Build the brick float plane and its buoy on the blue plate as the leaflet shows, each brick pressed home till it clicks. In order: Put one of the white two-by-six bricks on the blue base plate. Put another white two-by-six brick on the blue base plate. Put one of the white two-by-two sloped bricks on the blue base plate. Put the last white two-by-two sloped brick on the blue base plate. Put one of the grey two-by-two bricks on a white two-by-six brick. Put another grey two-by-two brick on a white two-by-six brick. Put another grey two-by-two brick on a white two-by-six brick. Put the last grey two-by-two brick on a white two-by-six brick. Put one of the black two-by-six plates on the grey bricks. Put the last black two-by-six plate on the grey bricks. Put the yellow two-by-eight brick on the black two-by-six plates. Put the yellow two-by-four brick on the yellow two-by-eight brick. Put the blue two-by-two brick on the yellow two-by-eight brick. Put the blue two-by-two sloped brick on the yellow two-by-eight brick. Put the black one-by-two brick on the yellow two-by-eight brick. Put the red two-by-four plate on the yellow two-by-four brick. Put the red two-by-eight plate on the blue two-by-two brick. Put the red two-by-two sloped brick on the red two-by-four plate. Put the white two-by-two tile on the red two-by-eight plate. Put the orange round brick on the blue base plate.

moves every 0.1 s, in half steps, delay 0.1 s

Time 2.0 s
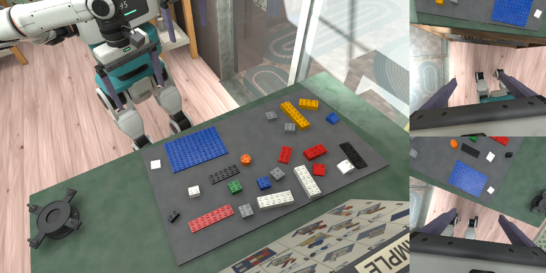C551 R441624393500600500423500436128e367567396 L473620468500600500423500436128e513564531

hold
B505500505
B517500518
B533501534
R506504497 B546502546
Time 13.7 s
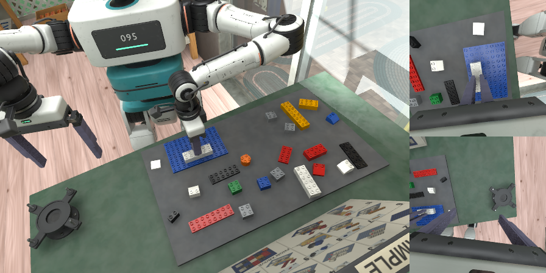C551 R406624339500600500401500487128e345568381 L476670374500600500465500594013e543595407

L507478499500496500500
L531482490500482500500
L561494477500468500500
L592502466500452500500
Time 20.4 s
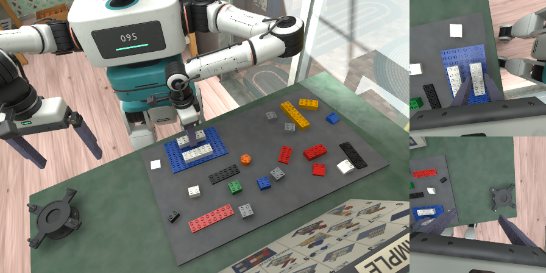C551 R406624339500600500401500487128e345567381 L471674389500600500464500593039e543595407

L500476500
L500460500
L500470500
hold
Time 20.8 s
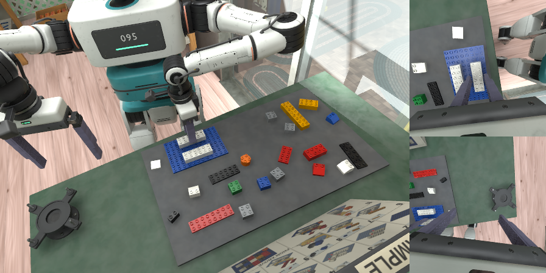C551 R406624339500600500401500487128e345567381 L471668389500600499464501593039e543593407

hold
L500500500502500501474
hold
L500500500500500500500
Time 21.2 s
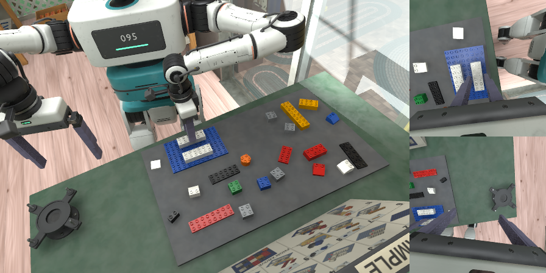C551 R406624339500600500401500487128e345567381 L471668389500600500464500593039e543592407

hold
hold
hold
L500502500
L500508500
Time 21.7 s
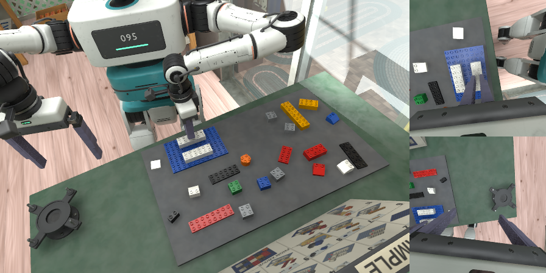C551 R406624339500600500401500487128e345567381 L471668389500600500464500593013e543593407

L500514500
L500520500
L500524500
L500532500
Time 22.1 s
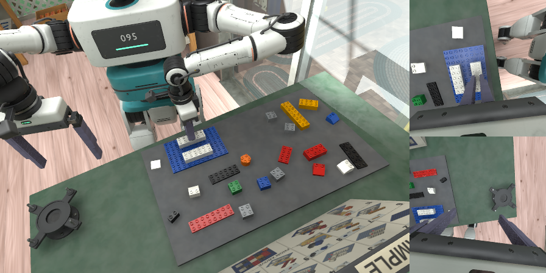C551 R406624339500600500401500487128e345567381 L471669389500600500464500593013e543594407

L500538500
L500536500
hold
L500538500
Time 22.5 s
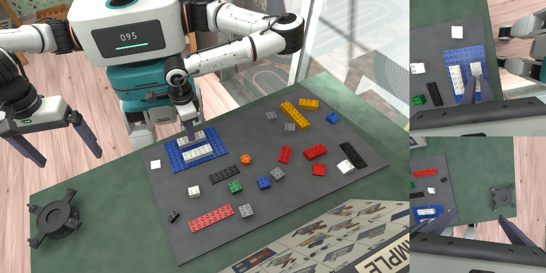C551 R406623339500600500401500487128e345567381 L471670389500600499464501593013e543594407

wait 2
L500518500
L500498500e497490501
L500478496500496500500
L501456487500490500500
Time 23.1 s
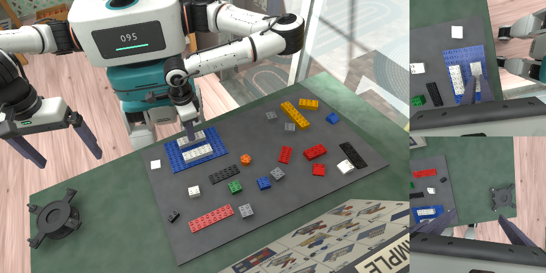C551 R406624339500600500401500487128e345567381 L471670389500600500464500593013e543593407

L502450463500468500500
L505456434500444500535
L507474413500424500500
L508492399500414500500
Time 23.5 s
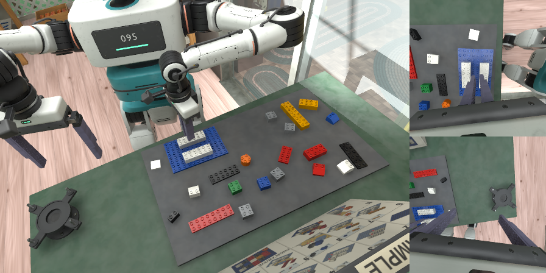C551 R406623339500600500401500487128e345567381 L471661381500600500443500582013e542589406

L507502396500410500500e469494474
L510508396498410499500e464492473
L510524396496410498500
L509542402498416499500
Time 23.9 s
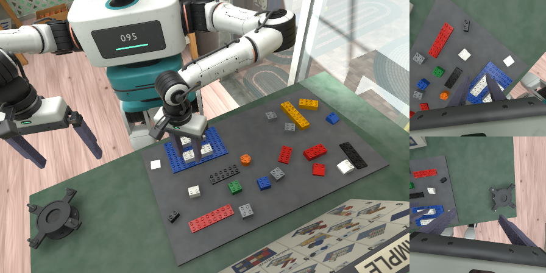C551 R406624339500600500401500487128e345567381 L473660359500600501404500529048e535588401

L505544425497436501500
L504536452497458501500
L504520477498478499500
L502508492
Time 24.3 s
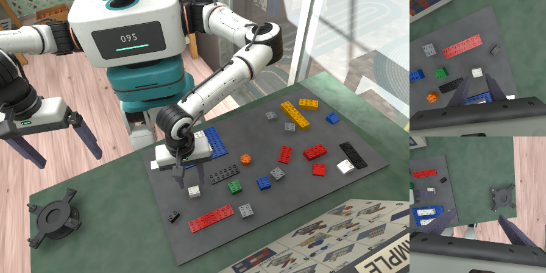C551 R406624339500600500401500487128e345567381 L474668342500600501402500480048e527593395

hold
hold
L498516499
L498530499
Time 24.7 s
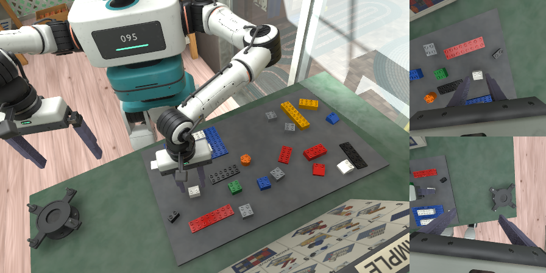C551 R406624339500600500401500487128e345567381 L474669342500600501403500477048e526593395

L500532500
L500522500
L500512500
L500506500498502499460
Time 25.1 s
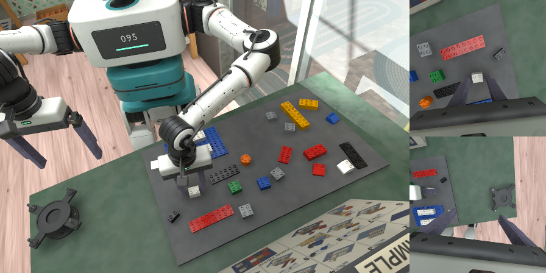C551 R406624339500600500401500487128e345567381 L474675341500600501403500477048e526596394

L500502500498502499460
L500500500500500500460
L500500500499500502460
L500500500499500502490
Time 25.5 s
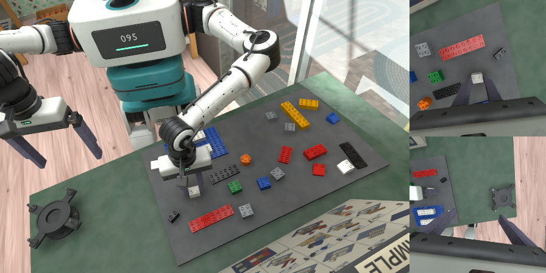C551 R406624339500600500401500487128e345567381 L474675341500600500403500477031e526596394

L500500500500500500490
L501496503501502498490
L506480515500514500500e511480509
L514460528500530500500e528470520
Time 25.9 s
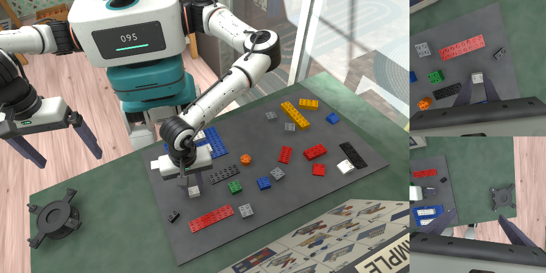C551 R406624339500600500401500487128e345567381 L474675342500600500402500478031e527596394

L524448552500556500500
L533448573502576501500
L538468585503586499500
L538490588503590499500
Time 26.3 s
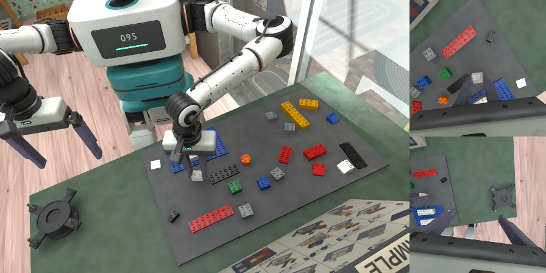C551 R406624339500600500401500487128e345567381 L479665352500600499401500517031e536591402

L538500585503592499500e556502556
L538502585503590499500e550502558
L535502577501580498500e546504557
L529504564501566498500
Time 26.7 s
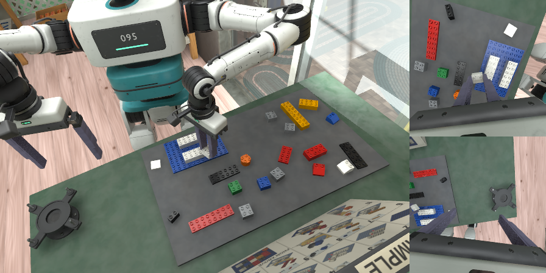C551 R406624339500600500401500487128e345567381 L488664371500600499435500576031e549591414

L519518540503542499500
L508534518503520499500
L502538505
L500532500
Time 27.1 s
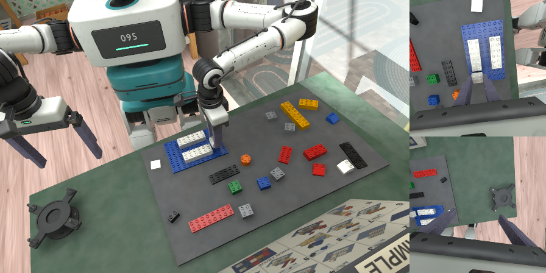C551 R406624339500600500401500487128e345567381 L492668380500600500464500593031e555594421

L500518500
hold
hold
L498506499
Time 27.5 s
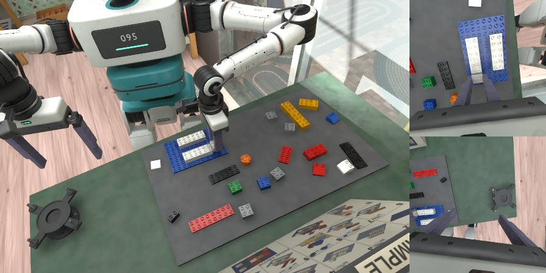C551 R406624339500600500401500487128e345567381 L492672380500600500464500593031e555596421

L496510498
L496508498
hold
hold
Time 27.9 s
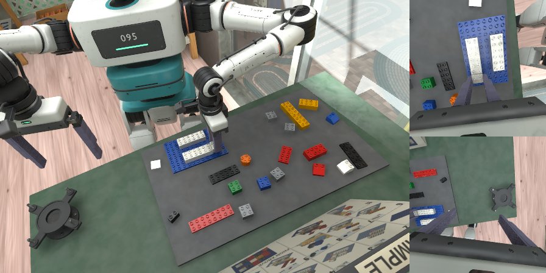C551 R406624339500600500401500487128e345567381 L491673380500600500464500593031e554596420

hold
L498514499
L498524499
L500522500
L500520500
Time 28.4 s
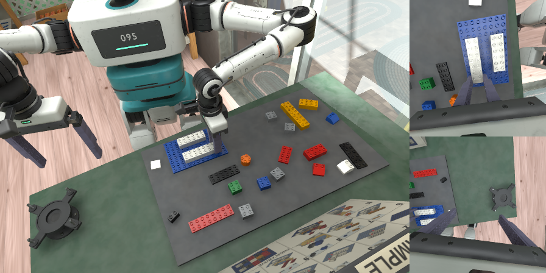C551 R406623339500600500401500487128e345567381 L491674380501600500464500593031e554597420

hold
hold
L500510500
L500502500500500500510
L498500499500502500508
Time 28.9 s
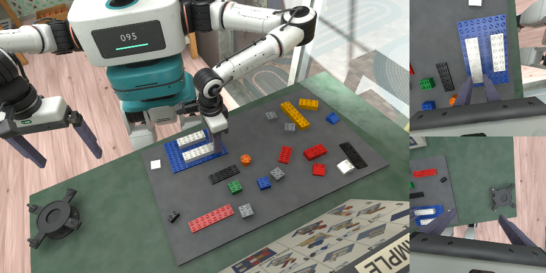C551 R406624339500600500401500487128e345567381 L491674380500600500464500593031e554597420

hold
L500500500
L500496500
L500480500
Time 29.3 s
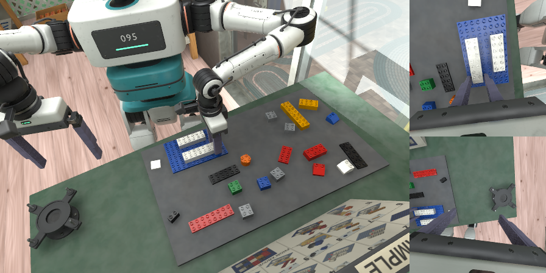C551 R406624339500600500401500487128e345567381 L491674380500600500465500594039e554597420

L503466499500498500500
L508468498500492500500e504480509
L518478496500482500500
L543488489500458500500
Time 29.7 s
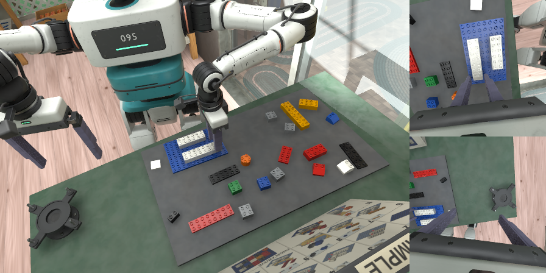C551 R406624339500600500401500487128e345567381 L492668380500600500463500593039e555594421

L569496483502436501500
L587500479502422501500
L592502478500414500500
L592502478499412497500e517502539
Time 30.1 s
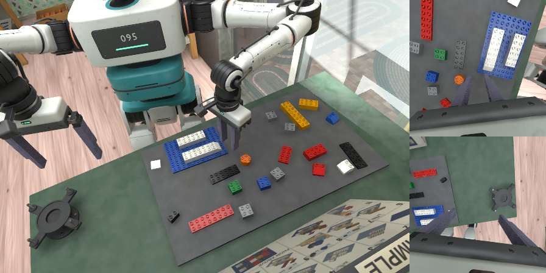C551 R406624339500600500401500487128e345567381 L505667376499600500427499568039e559595429

L594500479501412498509e512500532
L593500476500412500500e510500528
L593500476500412500500
L595498477499412497500
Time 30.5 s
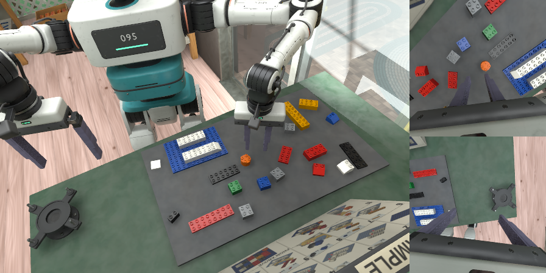C551 R406624339500600500401500487128e345567381 L526667371499600500400499507048e562595437

L594500479499412497500
L595502477499412497500
L593500476500412500500
L593500476500412500500e497498489
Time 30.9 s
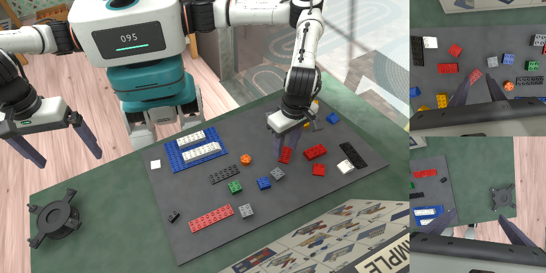C551 R406624339500600500401500487128e345567381 L547667366500600500418500443048e563597439

L592502478499412497500e495496484
L592502478499412497500e493496480
L593500476499412497500e489498471
L591498475498414499500e486500460
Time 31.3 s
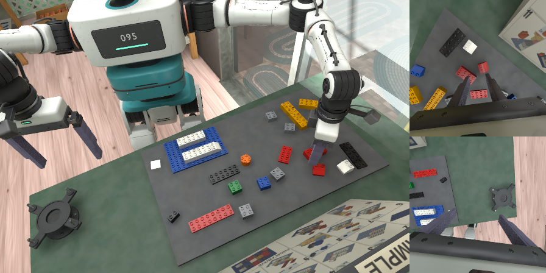C551 R406624339500600500401500487128e345567381 L567667361499600500472500404048e562596436

L585502478501420498500e479502452
L566508484501438498500
L543514487499460497500
L520510493497482496500
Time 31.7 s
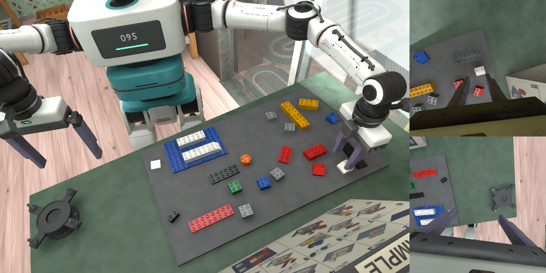C551 R406624339500600500401500487128e345567381 L585668357499600501530501405048e558597426

hold
hold
L503500499500500500500
hold
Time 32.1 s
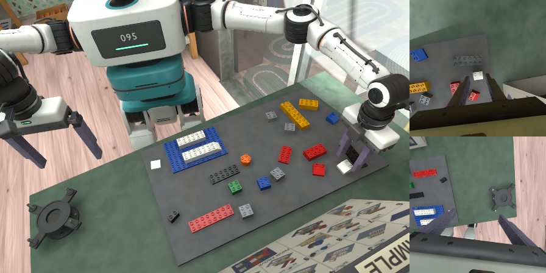C551 R406624339500600500401500487128e345567381 L587669356500600500538500407048e557598425

hold
L496516498
L496532498
L499532497
